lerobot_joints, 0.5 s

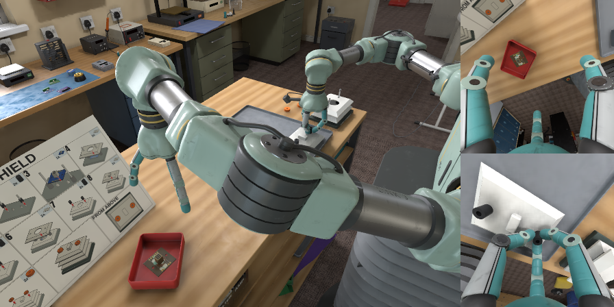R joints 94 49 -95 107 -122 106 -59, 480 -256 38, 0 0 -100, -13 -99 0, 11, tips 0 -13 146, 12 7 146, -12 7 146. L joints 121 37 -115 65 -105 118 -106, 579 328 221, 0 0 -100, 0 -100 0, 142, tips 0 82 147, 71 -41 147, -71 -41 147. Torso joints 306. Base. Camera 208 636 655, 45 -64 -62, -84 -54 -5
{"right_j1.pos": 94.1, "right_j2.pos": 49.4, "right_j3.pos": -94.7, "right_j4.pos": 107.0, "right_j5.pos": -121.5, "right_j6.pos": 106.0, "right_j7.pos": -58.8, "right_grip.pos": 8, "right_thumb_x.pos": 0.0, "right_thumb_y.pos": -12.8, "right_thumb_z.pos": 146.2, "right_index_x.pos": 11.8, "right_index_y.pos": 6.7, "right_index_z.pos": 146.2, "right_middle_x.pos": -12.0, "right_middle_y.pos": 6.7, "right_middle_z.pos": 146.1, "left_j1.pos": 121.3, "left_j2.pos": 36.9, "left_j3.pos": -115.1, "left_j4.pos": 65.1, "left_j5.pos": -105.4, "left_j6.pos": 117.8, "left_j7.pos": -105.8, "left_grip.pos": 100, "left_thumb_x.pos": 0.0, "left_thumb_y.pos": 82.0, "left_thumb_z.pos": 146.6, "left_index_x.pos": 71.1, "left_index_y.pos": -41.0, "left_index_z.pos": 146.5, "left_middle_x.pos": -71.1, "left_middle_y.pos": -41.0, "left_middle_z.pos": 146.5, "t1.pos": 305.8, "forward.pos": 0.0, "left.pos": 0.0, "turn_left.pos": 0.0}

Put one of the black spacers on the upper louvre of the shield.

{"right_j1.pos": 97.9, "right_j2.pos": 50.3, "right_j3.pos": -94.6, "right_j4.pos": 106.7, "right_j5.pos": -119.9, "right_j6.pos": 109.1, "right_j7.pos": -61.6, "right_grip.pos": 0, "right_thumb_x.pos": 0.0, "right_thumb_y.pos": -7.8, "right_thumb_z.pos": 143.7, "right_index_x.pos": 4.7, "right_index_y.pos": 2.8, "right_index_z.pos": 142.4, "right_middle_x.pos": -3.9, "right_middle_y.pos": 2.8, "right_middle_z.pos": 142.4, "left_j1.pos": 121.3, "left_j2.pos": 37.0, "left_j3.pos": -115.1, "left_j4.pos": 65.1, "left_j5.pos": -105.5, "left_j6.pos": 117.8, "left_j7.pos": -105.7, "left_grip.pos": 100, "left_thumb_x.pos": 0.0, "left_thumb_y.pos": 82.0, "left_thumb_z.pos": 146.6, "left_index_x.pos": 71.1, "left_index_y.pos": -41.0, "left_index_z.pos": 146.5, "left_middle_x.pos": -71.1, "left_middle_y.pos": -41.0, "left_middle_z.pos": 146.5, "t1.pos": 305.8, "forward.pos": -0.1, "left.pos": -0.2, "turn_left.pos": 0.0}
